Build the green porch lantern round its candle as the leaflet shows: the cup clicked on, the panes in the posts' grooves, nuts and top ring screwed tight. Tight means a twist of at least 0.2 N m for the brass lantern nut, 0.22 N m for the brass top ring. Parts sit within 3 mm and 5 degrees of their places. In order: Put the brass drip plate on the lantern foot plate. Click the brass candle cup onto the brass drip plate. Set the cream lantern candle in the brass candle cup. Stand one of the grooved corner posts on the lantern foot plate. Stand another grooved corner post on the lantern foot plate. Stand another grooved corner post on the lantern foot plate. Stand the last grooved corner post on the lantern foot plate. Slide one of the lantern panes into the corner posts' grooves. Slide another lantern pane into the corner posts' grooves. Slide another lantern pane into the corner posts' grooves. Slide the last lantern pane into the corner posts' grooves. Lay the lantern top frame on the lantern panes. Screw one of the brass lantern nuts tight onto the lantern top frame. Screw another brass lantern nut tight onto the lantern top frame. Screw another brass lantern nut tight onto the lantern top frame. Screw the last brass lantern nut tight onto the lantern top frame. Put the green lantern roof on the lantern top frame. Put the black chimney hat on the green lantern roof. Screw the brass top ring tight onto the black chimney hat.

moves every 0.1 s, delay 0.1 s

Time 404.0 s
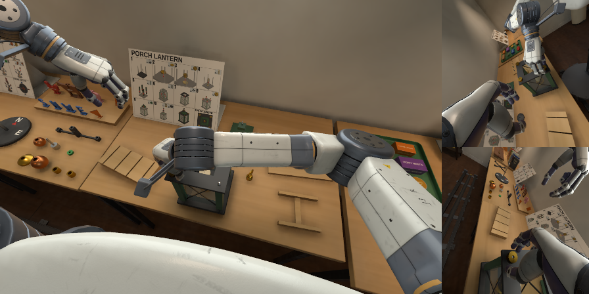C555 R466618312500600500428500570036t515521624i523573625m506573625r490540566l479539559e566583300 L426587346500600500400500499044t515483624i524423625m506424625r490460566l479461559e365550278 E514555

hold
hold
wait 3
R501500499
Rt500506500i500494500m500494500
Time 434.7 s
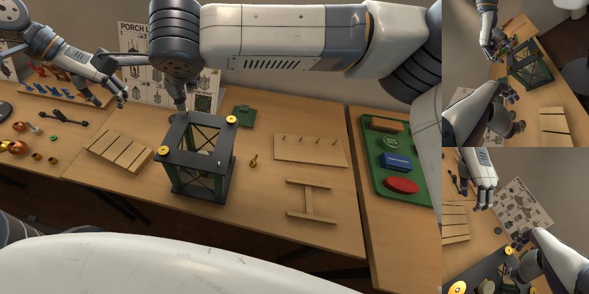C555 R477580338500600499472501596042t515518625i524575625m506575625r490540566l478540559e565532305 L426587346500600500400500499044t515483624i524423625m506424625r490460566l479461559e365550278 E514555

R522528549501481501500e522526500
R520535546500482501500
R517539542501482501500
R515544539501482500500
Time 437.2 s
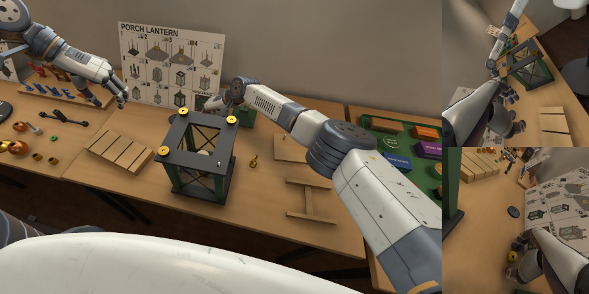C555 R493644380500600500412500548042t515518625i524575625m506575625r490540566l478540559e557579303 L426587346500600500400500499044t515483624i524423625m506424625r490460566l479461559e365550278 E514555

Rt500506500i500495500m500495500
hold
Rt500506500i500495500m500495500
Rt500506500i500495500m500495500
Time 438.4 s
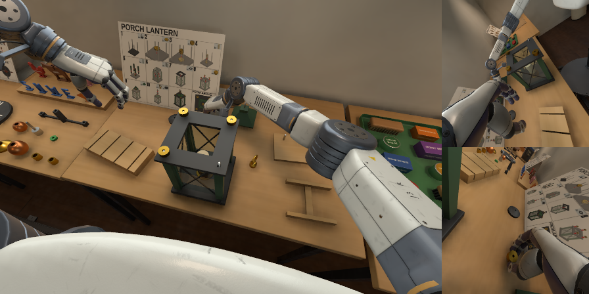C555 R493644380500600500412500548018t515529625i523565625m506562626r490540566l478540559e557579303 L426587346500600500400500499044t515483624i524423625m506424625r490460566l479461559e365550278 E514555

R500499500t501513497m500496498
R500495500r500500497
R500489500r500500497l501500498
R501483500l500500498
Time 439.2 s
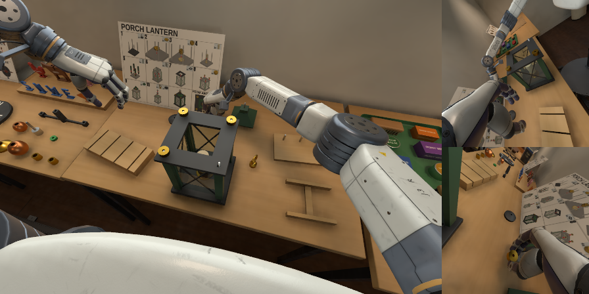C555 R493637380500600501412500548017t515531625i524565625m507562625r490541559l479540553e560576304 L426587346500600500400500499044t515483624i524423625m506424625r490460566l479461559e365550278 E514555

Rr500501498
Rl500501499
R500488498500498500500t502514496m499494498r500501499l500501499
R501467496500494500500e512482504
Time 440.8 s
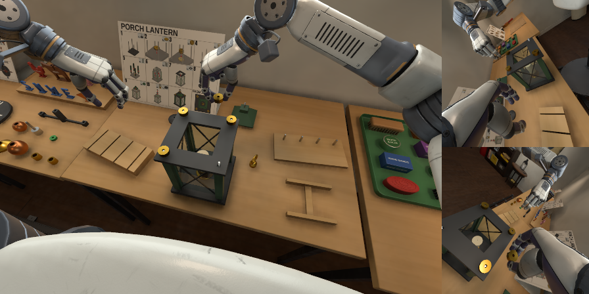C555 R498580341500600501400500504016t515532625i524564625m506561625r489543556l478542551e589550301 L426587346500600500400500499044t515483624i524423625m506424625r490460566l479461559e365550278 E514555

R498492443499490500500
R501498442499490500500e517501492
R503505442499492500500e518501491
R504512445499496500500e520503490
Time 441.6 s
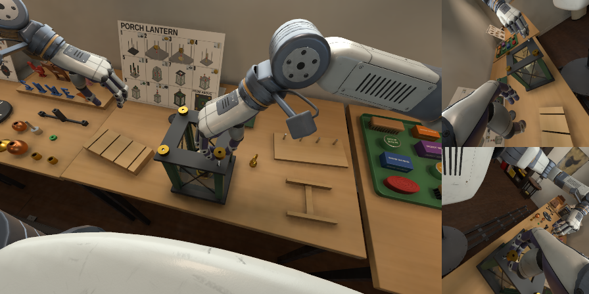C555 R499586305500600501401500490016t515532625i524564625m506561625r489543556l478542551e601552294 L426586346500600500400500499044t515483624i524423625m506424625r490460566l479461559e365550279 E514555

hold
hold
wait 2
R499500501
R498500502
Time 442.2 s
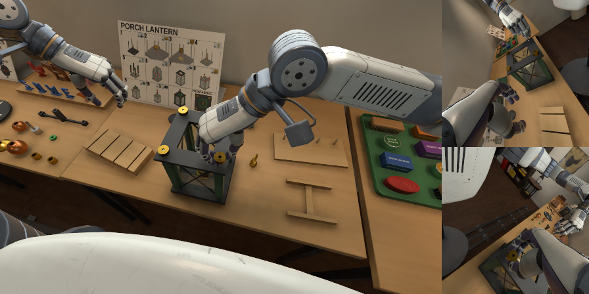C555 R499587304500600500401500490016t515532625i524564625m506561625r489543556l478542551e601554294 L426587346500600500400500499044t515483624i524423625m506424625r490460566l479461559e365550278 E514555

hold
hold
R500502499
R500503499
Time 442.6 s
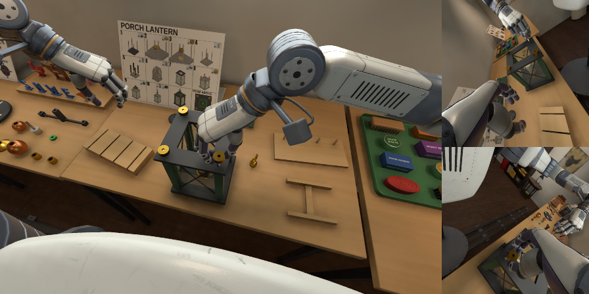C555 R498587305500600500401500490016t515532625i524564625m506561625r489543556l478542551e601554294 L426587346500600500400500499044t515483624i524423625m506424625r490460566l479461559e365550278 E514555

R500504500
R500504500
R500503500
R500503500
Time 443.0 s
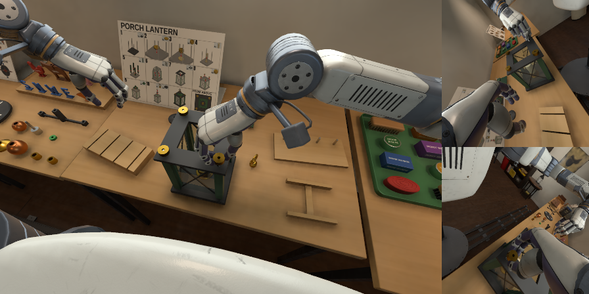C555 R498589304500600500401500490016t515532625i524564625m506561625r489543556l478542551e601555294 L426587346500600500400500499044t515483624i524423625m506424625r490460566l479461559e365550278 E514555

R500505500
R500505500
R500504501
R500502501
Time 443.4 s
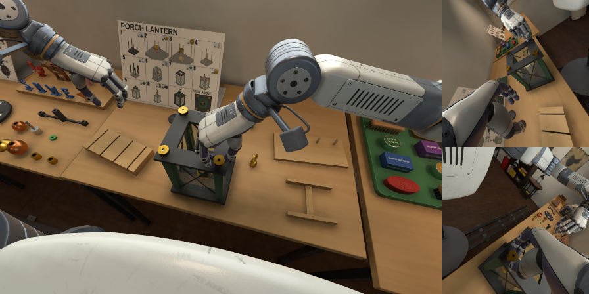C555 R498590304500600500401500490016t515532625i524564625m506561625r489543556l478542551e601556294 L426587346500600500400500499044t515483624i524423625m506424625r490460566l479461559e365550278 E514555

hold
R500500500
Rt500515496
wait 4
R500500501500518500500t501510497i499494498m500497498
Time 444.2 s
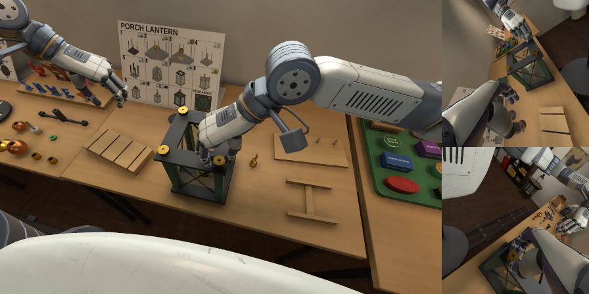C555 R498591304500600500401500490016t514532625i524564625m506561625r489543556l478542551e601556294 L426587346500600500400500499044t515483624i524423625m506424625r490460566l479461559e365550278 E514555

R500500500500537500500t500502500i500499500m500499500
R501500499500546500500t500498500i500502500m500502500e506490496 Le500500501
R500500499500547500500
R499501499500548500500
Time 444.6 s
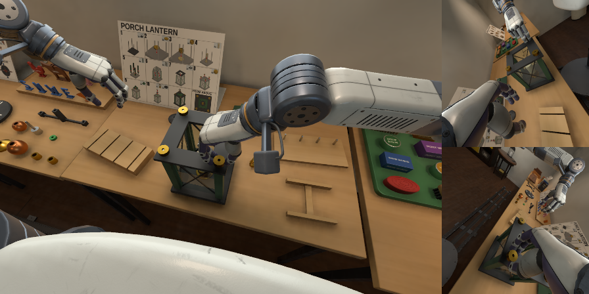C555 R499591304501600500408501538019t514530625i525566625m506563625r489543556l478542551e603552293 L426586346500600500400500499044t515483624i524423625m506424625r490460566l479461559e365550279 E514555

R499500498501550500500
R499500498501552500500
R499500498500554500500t501502500i500497500
R498500499500554500500e443471521
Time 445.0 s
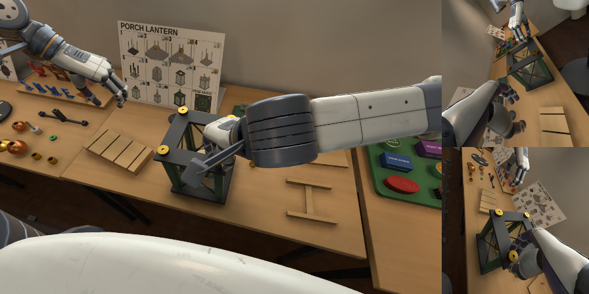C555 R499591304500600500456500590021t514529625i525566625m506563625r489543556l478542551e594548298 L426586346500600500400500499044t515483624i524423625m506424625r490460566l479461559e365550279 E514555

R497500499500554499500e439445514
R498500499500554499500t502494499i500506500m500507500r500499502l500499502e439431503
R499499499500554499500i499507500r500499504l501498503e444451499
R500499500500535499500t502494498i499505500r501497505l501498505
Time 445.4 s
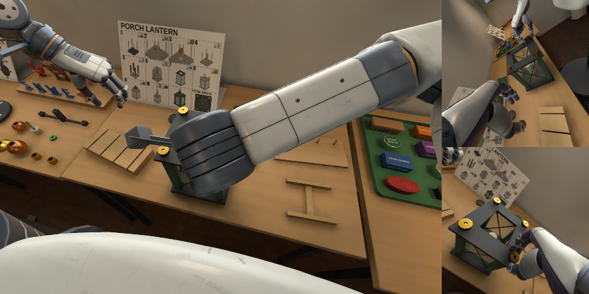C555 R498591304499600501539500592029t515525625i524568625m506569625r489542558l478541553e566526304 L426587346500600500400500499044t515483624i524423625m506424625r490460566l479461559e366550279 E514555

R501500500499494498500t500498500r501499506l500499503
R502501501499459499500t499500500m501500500r500500504e537507496
R503500501500445500500r500500504l500500502
R502500500500443500500t500501500
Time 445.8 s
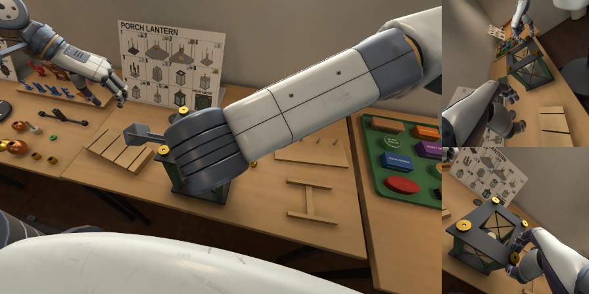C555 R498591304500600500514500599032t515523624i524570625m506570625r490541563l478540556e570526303 L426587346500600500400500499044t515483624i524423625m506424625r490460566l479461559e365550278 E514555

R500500500500443499500t500501500r500500502e560513482
R499500501500444500500r500500501l500500502
R499500501500448501500r500500501e545512479
R500500500500451501500
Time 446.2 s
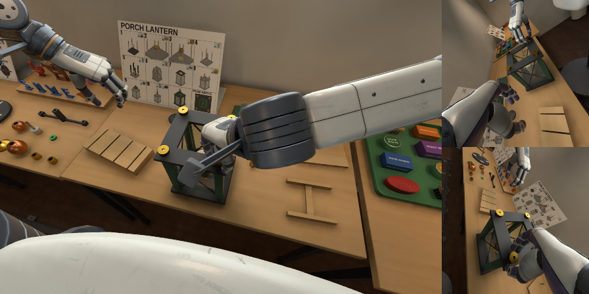C555 R498591304501600500433501574031t515524624i524570625m507570625r490540566l478539559e597532294 L426586346500600500400500499044t515483624i524423625m506424625r490460566l479461559e365550278 E514555

R500500500500455501500l501500501
R499500501500458501500
R499500501499459501500
R499499501499459500500e498534507
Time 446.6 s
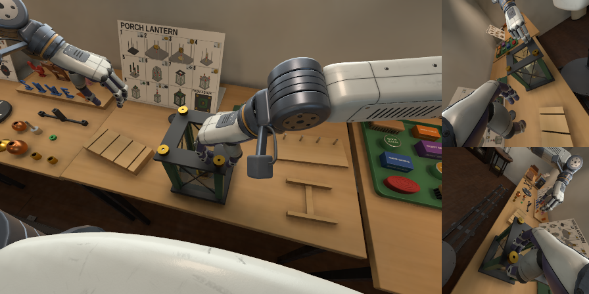C555 R498591304501600501404500528031t515524624i524570625m507570625r490540566l479539559e603535291 L426586346500600500400500499044t515483624i524423625m506424625r490460566l479461559e365550279 E514555

R500499500500458500500e490553512
R500501500500454500500e479555515
R500501500499448500500
R499500500499444500500t500504500i500495500m500495500
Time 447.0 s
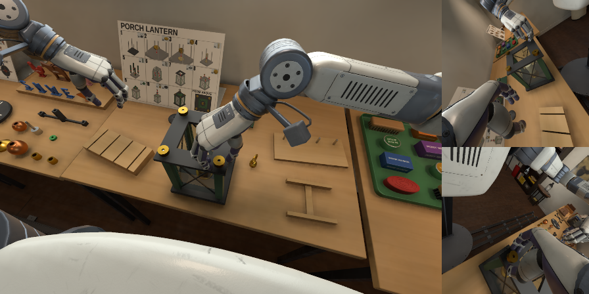C555 R498591304500600501406501466031t515524624i524570625m507570625r490540566l479539560e599553295 L426587346500600500400500499044t515483624i524423625m506424625r490460566l479461559e365550278 E514555

R499500500500444500500
R499500500500468500500t500504500i500495500m500495500
R500500500500510499500t500504500i500497500m500497500e509495497
R501501500501543499500t500504499
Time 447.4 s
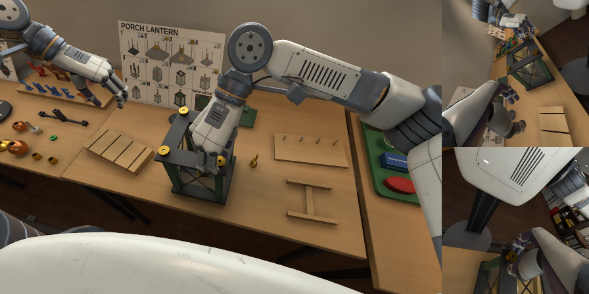C555 R498591304499600500439499421022t515527624i524565625m507565625r490540566l479539560e585559302 L426587346500600500400500499044t515483624i524423625m506424625r490460566l479461559e366550278 E514555

R502500500501556500500t501510497i499495498m499496498r500500497l500500498
R501499500500555501500t502515495i499492497m499494497e536483481
R499499500500552501500t503512497r500500497l501500497
R498499499500549500500t503513497i499491498m500494498r500500497
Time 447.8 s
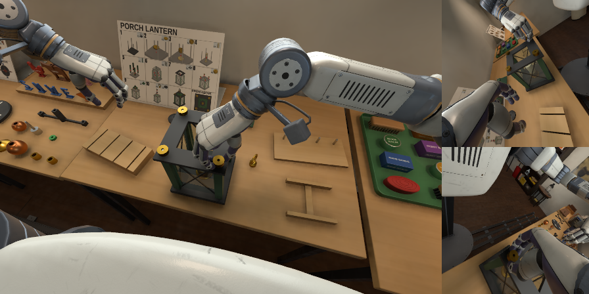C555 R498591304501600500400501492017t514531623i524564625m506562624r490540563l479539557e601552294 L426586346500600500400500499044t515483624i524423625m506424625r490460566l479461559e365550278 E514555

R499499499500547501500t503514496r500500497l501501498e507481494
R499499499501546501500m500496499r500500497l500500498
R499499499501547501500t504514496i498493498m500497499r500500497l500500498e489489506
R498499499501549500500t504511497i499495498m500498499l500500498
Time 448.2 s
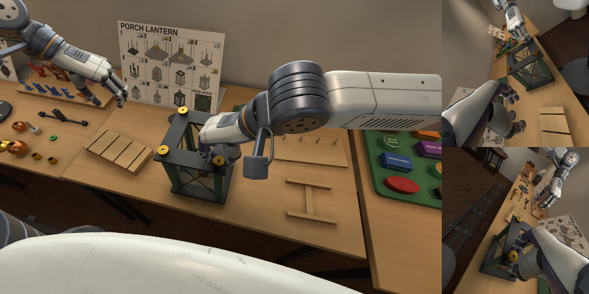C555 R498591304500600500417500556017t514530624i524563625m506561624r490540560l479540555e602545293 L426586346500600500400500499044t515483624i524423625m506424625r490460566l479461559e365550278 E514555

R497499500500550500500t504508498i499496499m500499500r500501497l500501498
R497499500500553500500t504507498l500501498
R497499500501556500500m500500501l500501498e441483523
R497499500501558499500i499497499r499501499e434462517
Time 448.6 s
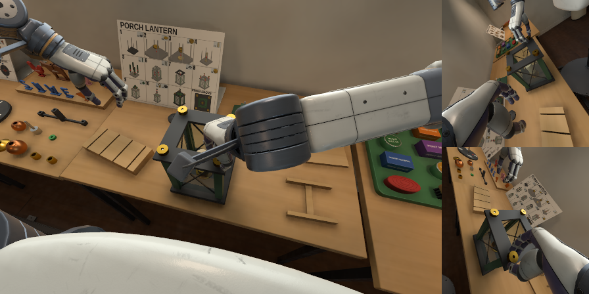C555 R498591304499600499477501597018t513529624i524562625m506562625r490541557l479541552e585540301 L426586346500600500400500499044t515483624i524423625m506424625r490460566l479461559e365550279 E514555

R497499500501557499500t503505499i500498499r500501499e435441506
R498499501501558499500t501501500i501500500m500499499r500500501l500500501e438449500
R498499501501541499500t500498500i500502500m500501499
R498499502501500499500t501496500i500504500m500503499r500499501
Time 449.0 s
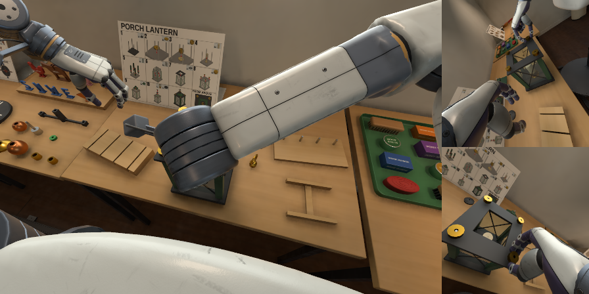C555 R498591304499600500544500590020t513528624i524563625m506563625r490541557l478541552e567525303 L426587346500600500400500499044t515483624i524423625m506424625r490460566l479461559e365550279 E514555

R500500502500462499500t501496500i500505500m500503499e531497494
R502500500500445500500i500504500e552506491
R502500499500443500500t500498500
R501500499500442500500t501500500i500502500m500502500r500500502l500500501
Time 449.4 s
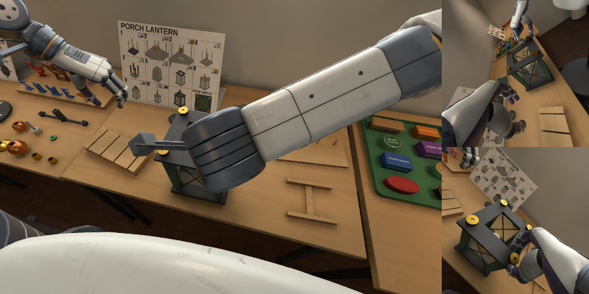C555 R498591304500600500496500600028t514524624i524568625m506566624r490541558l478541553e574524301 L426587346500600500400500499044t515483624i524423625m506424625r490460566l479461559e365550278 E514555

R500500500500444500500m500503500r500500504l501499504
R500500500500448500500m500503501l500499503
R500500501500451501500l500500503
R500500501500454501500r500500502l500500502
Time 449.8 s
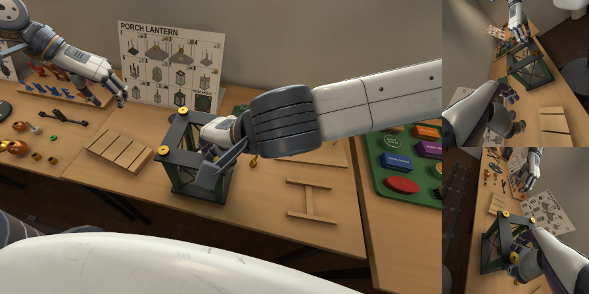C555 R498591304501600500428501569030t514524624i524569625m506569625r490541562l478540556e596531294 L426587346500600500400500499044t515483624i524423625m506424625r490460566l479461559e365550278 E514555

R500500501500458501500
R500500501500459501500r500500502l500500502
R500500501500459501500r500500502e499532505
R500500501500459500500l500500501e491549511
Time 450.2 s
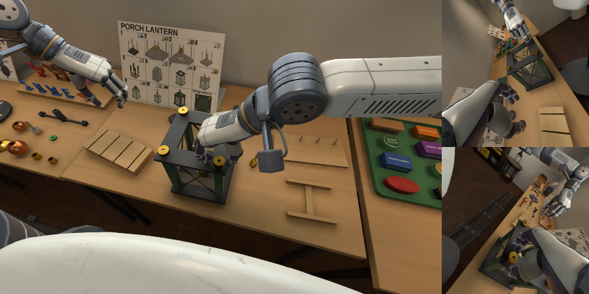C555 R498591304501600500401500515030t514524624i524569625m506570625r490541564l478540558e603537291 L426587346500600500400500499044t515483624i524423625m506424625r490460566l479461559e365550278 E514555

R500500500500455500500r500500502l501499501e480552515
R500500500500449500500
R499500500500455500500
R499500500500475500500
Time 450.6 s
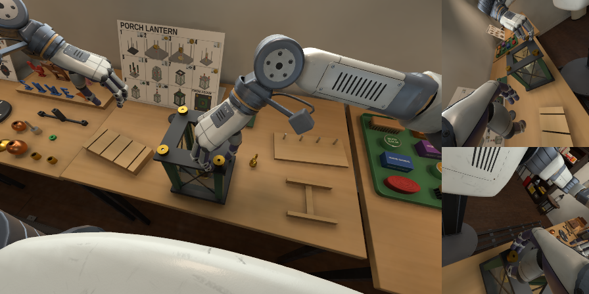C555 R498590304500600500413500451030t514524624i524569625m506570625r490540566l479539559e596555297 L426586346500600500400500499044t515483624i524423625m506424625r490460566l479461559e365550278 E514555

hold
R501500500500499500500
hold
R500500500500497500500t501504500i500496500m500495500
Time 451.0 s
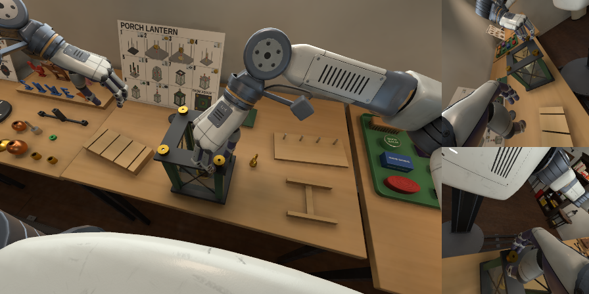C555 R498591304499600500420500440030t514524624i524569625m506570625r490540566l479539559e592557299 L426586346500600500400500499044t515483624i524423625m506424625r490460566l479461559e365550279 E514555

R499500500500480499500
R500500500500464499500i500496500m500495500
R499500500500487500500t500503500i500497500m500497500e488498505
R499501501500526500500t500499500i499500500m500499500
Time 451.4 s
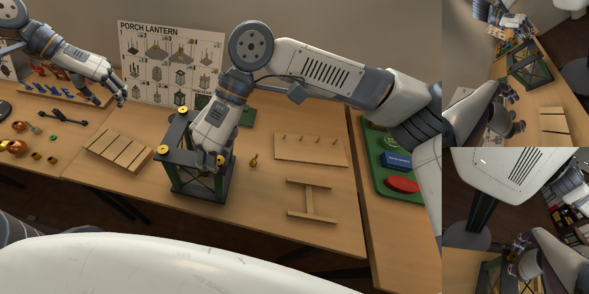C555 R498591304500600500442500419022t515528624i524566625m506565625r490540566l479539559e586558302 L426586346500600500400500499044t515483624i524423625m506424625r490460566l479461559e365550278 E514555

R502500500501550500500t500506499i499498500m500497499r500500499l500500499
R502500499500556500500t501511497i499495498m500495497r500500497l500500497
R500499499500553501500t501516496i499492498m500492497e533478483
R499499500500549501500r500500497
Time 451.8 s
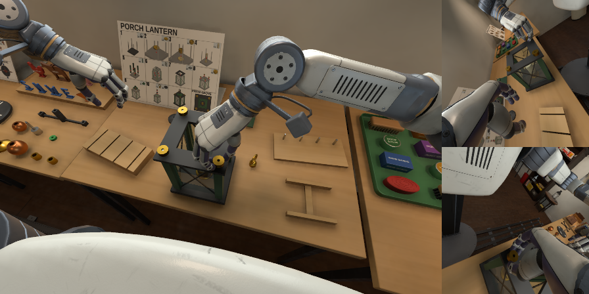C555 R498591304501600500402501482017t514530623i523564625m506562624r491540564l479539557e599552295 L426586346500600500400500499044t515483624i524423625m506424625r490460566l479461559e365550278 E514555

R499499500500546501500t503514496i499493498r500500497l501501498
R499499499500544501500i499493498l501501498e505487496
R499499499501544501500t503512497i500495499m500496499r499500497l501501498
R498500500501546500500t503511497m500497499r499500497l500500498
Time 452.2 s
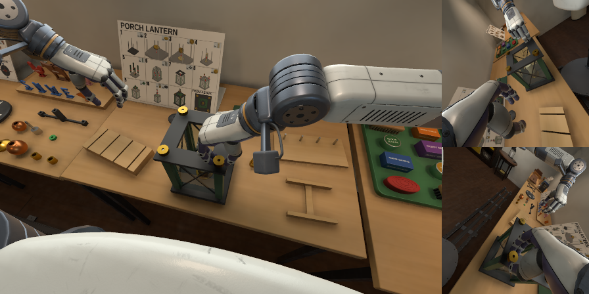C555 R498591304500600500407500537017t514530624i523563625m506561624r491540561l479540555e603546292 L426586346500600500400500499044t515483624i524423625m506424625r490460566l479461559e365550278 E514555

R498500500500548500500t503510497i499496499l500500498
R497500500500551500500t503509498i499497499m499498499r500501497l500500498
R497500500500555500500t504508498i499498499l500501498
R497499500501556500500t504508499m500499500
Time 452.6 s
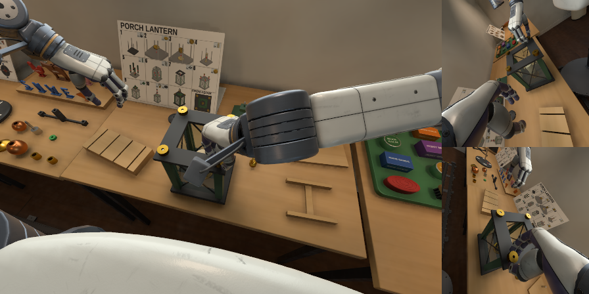C555 R498591304499600499462500592018t513529624i523563625m506561624r490541557l479541552e590540300 L426586346500600500400500499044t515483624i524423625m506424625r490460566l479461559e365550279 E514555

R497499500501557499500r500501499l500501499e437468517
R497500501500557499500t502504499i500499500e435446505
R498500501500558499500t500500499i500500501m500499499r500500501l500499501e439456500
R498499501500534499500t501498499i500502500m499502499r500499501l500499501
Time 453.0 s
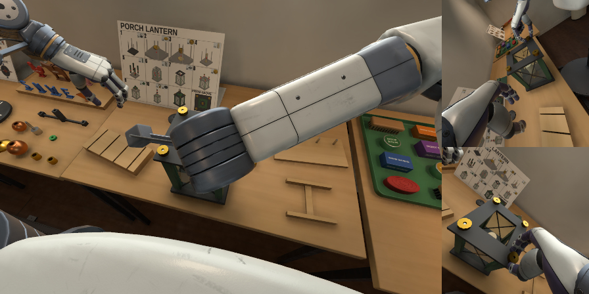C555 R498591304499600500530500595019t512528624i523563625m506561625r490542556l478542551e571529303 L426586346500600500400500499044t515483624i524423625m506424625r490460566l479461559e365550279 E514555

R498500501500490499500t501496500i500505500m499504500
R500501501500457499500
R503500499500445499500m500502500
R502499499500443499500
